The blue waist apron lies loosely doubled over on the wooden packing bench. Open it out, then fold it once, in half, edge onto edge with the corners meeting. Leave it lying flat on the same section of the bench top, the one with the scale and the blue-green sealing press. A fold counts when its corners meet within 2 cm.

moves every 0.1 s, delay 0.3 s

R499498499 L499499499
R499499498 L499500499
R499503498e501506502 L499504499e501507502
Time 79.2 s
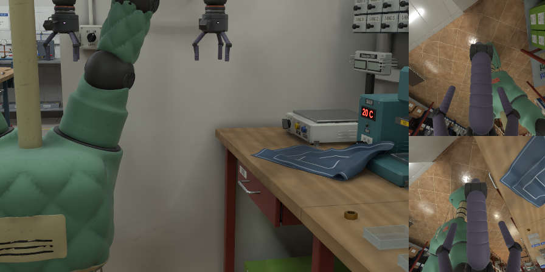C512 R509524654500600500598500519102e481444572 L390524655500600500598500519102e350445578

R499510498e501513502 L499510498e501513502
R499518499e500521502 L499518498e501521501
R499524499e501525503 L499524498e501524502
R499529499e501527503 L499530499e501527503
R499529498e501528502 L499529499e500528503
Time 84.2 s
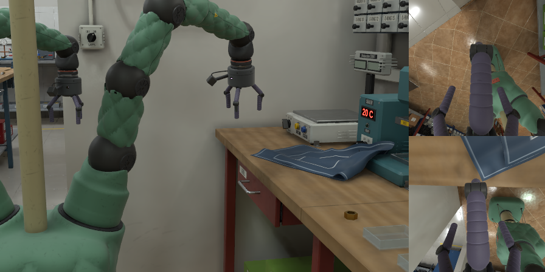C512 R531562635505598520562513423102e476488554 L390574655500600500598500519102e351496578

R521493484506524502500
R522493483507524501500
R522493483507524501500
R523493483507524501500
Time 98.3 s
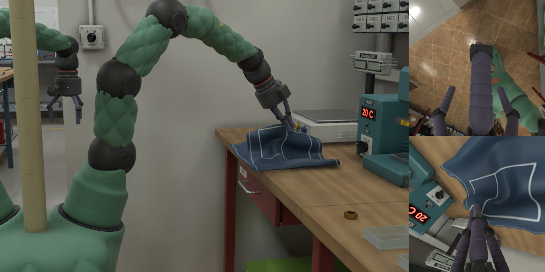C512 R567570619552585511417553484007e475491554 L390574655500600500598500519102e350496578

R512488434
R512493433
R512498433
R512502434
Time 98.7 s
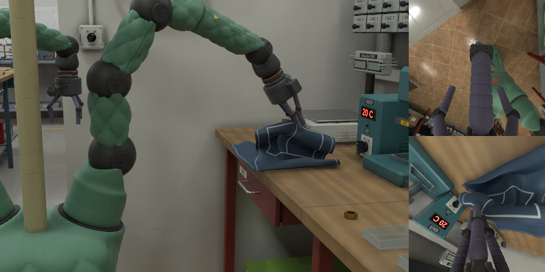C512 R571565599552585511417553484007e467488549 L390574655500600500598500519102e351496578

R512507434
R512513436
R512519437
R512525439
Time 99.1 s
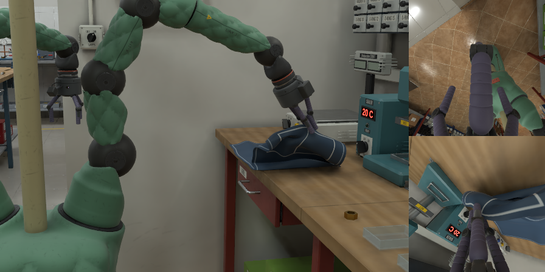C512 R575565578552585511417553484007e463486550 L390574655500600500598500519102e351496578

R511529440
R511534442
R510537444
R509541447e533513496
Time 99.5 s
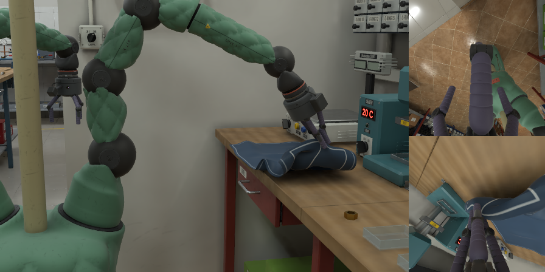C512 R579573559552585511417553484007e466488553 L390574655500600500598500519102e351496579

R508541452
R505530466
R502517481
hold
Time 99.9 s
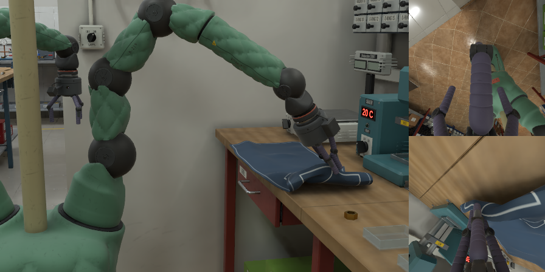C512 R582586542552585511417553484007e476492553 L390574655500600500598500519102e351496579

hold
hold
hold
hold
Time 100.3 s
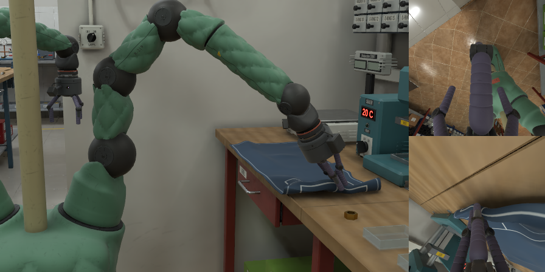C512 R583590538552585510417553484007e479494552 L390574655500600500598500519102e351496579

R500496497500500500520
R500493495500500500540
R501488492500500500540
R500483492
R500469496
R498457504500500500490
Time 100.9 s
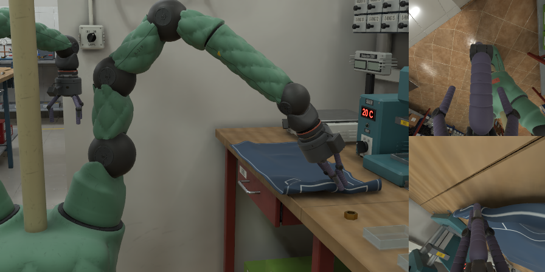C512 R583589537552585510417553484009e479494552 L390574655500600500598500519102e351496579

R494457522
R489467539500500500467
R486485551
R485499556500500500495
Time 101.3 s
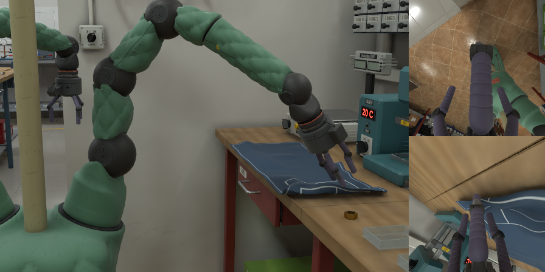C512 R583580537552585510417553484032e474491553 L390574655500600500598500519102e351496579

R486514556
R487522551
R490519537
R494511520
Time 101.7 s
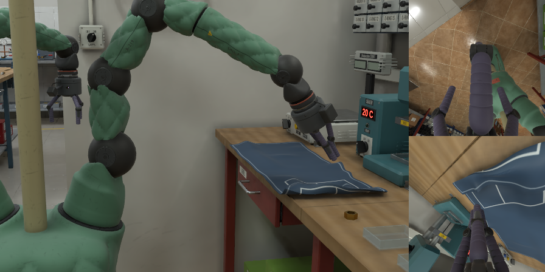C512 R579576553552585510417553484002e468488553 L390574655500600500598500519102e351496579

hold
hold
hold
hold
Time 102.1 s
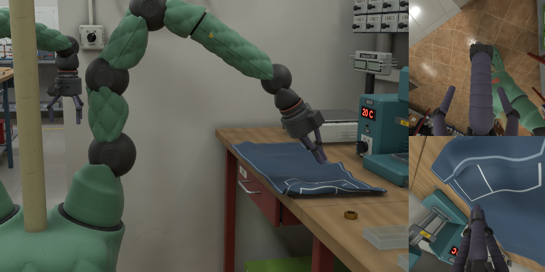C512 R577581564552585510417553484002e468488553 L390574655500600500598500519102e351496579

R500512495
R501525491
R501535486
R500533483
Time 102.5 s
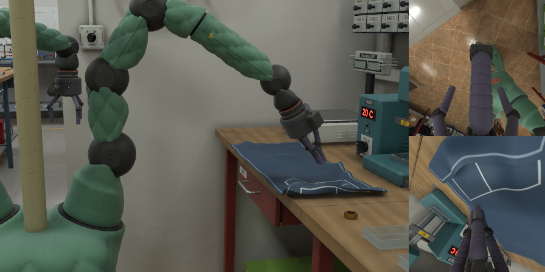C512 R577582565552585510417553484002e468488553 L390574655500600500598500519102e351496579

R500522477
R500511470
R501502465
R501499463
